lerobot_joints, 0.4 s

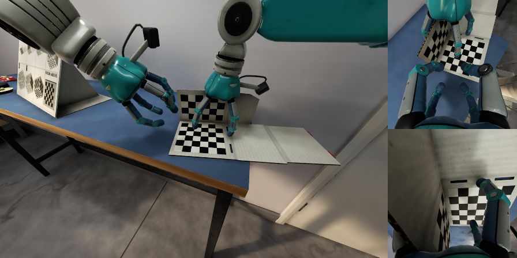R joints 71 26 -68 86 71 -82 -56, 479 -36 849, 9 12 -99, -61 79 4, 113, tips 0 -63 123, 63 0 123, 0 63 123, -63 0 123. L joints 102 54 -119 121 -142 13 7, 427 85 900, 27 -61 -75, -56 -73 39, 47, tips 0 30 123, 29 0 123, 0 -30 123, -30 0 123. Torso joints 428. Base. Head 3 36. Camera 163 5 1037, 81 4 -58, 5 -100 0
{"right_j1.pos": 71.2, "right_j2.pos": 25.9, "right_j3.pos": -67.9, "right_j4.pos": 85.8, "right_j5.pos": 70.9, "right_j6.pos": -81.8, "right_j7.pos": -55.9, "right_grip.pos": 89, "right_thumb_x.pos": 0.0, "right_thumb_y.pos": -63.0, "right_thumb_z.pos": 122.8, "right_index_x.pos": 62.8, "right_index_y.pos": 0.0, "right_index_z.pos": 123.2, "right_middle_x.pos": 0.0, "right_middle_y.pos": 62.9, "right_middle_z.pos": 123.2, "right_ring_x.pos": -62.8, "right_ring_y.pos": 0.0, "right_ring_z.pos": 123.2, "left_j1.pos": 102.1, "left_j2.pos": 54.4, "left_j3.pos": -119.3, "left_j4.pos": 121.0, "left_j5.pos": -142.2, "left_j6.pos": 13.4, "left_j7.pos": 7.1, "left_grip.pos": 37, "left_thumb_x.pos": 0.0, "left_thumb_y.pos": 30.0, "left_thumb_z.pos": 123.2, "left_index_x.pos": 29.3, "left_index_y.pos": 0.0, "left_index_z.pos": 122.9, "left_middle_x.pos": 0.0, "left_middle_y.pos": -30.1, "left_middle_z.pos": 123.2, "left_ring_x.pos": -30.3, "left_ring_y.pos": 0.0, "left_ring_z.pos": 123.3, "t1.pos": 427.8, "forward.pos": 0.0, "left.pos": 0.0, "turn_left.pos": 0.0, "pan.pos": 2.9, "tilt.pos": 35.6}

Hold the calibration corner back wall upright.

{"right_j1.pos": 70.2, "right_j2.pos": 25.7, "right_j3.pos": -68.1, "right_j4.pos": 84.8, "right_j5.pos": 71.0, "right_j6.pos": -80.6, "right_j7.pos": -56.9, "right_grip.pos": 89, "right_thumb_x.pos": 0.0, "right_thumb_y.pos": -63.1, "right_thumb_z.pos": 122.7, "right_index_x.pos": 62.6, "right_index_y.pos": 0.0, "right_index_z.pos": 122.8, "right_middle_x.pos": 0.0, "right_middle_y.pos": 62.6, "right_middle_z.pos": 122.8, "right_ring_x.pos": -62.6, "right_ring_y.pos": 0.0, "right_ring_z.pos": 122.8, "left_j1.pos": 114.9, "left_j2.pos": 41.6, "left_j3.pos": -140.1, "left_j4.pos": 99.6, "left_j5.pos": -140.1, "left_j6.pos": -22.8, "left_j7.pos": 3.1, "left_grip.pos": 37, "left_thumb_x.pos": 0.0, "left_thumb_y.pos": 30.1, "left_thumb_z.pos": 123.2, "left_index_x.pos": 29.6, "left_index_y.pos": 0.0, "left_index_z.pos": 122.9, "left_middle_x.pos": 0.0, "left_middle_y.pos": -29.8, "left_middle_z.pos": 122.7, "left_ring_x.pos": -29.9, "left_ring_y.pos": 0.0, "left_ring_z.pos": 123.2, "t1.pos": 429.0, "forward.pos": -0.1, "left.pos": 0.0, "turn_left.pos": 0.0, "pan.pos": 3.0, "tilt.pos": 35.5}
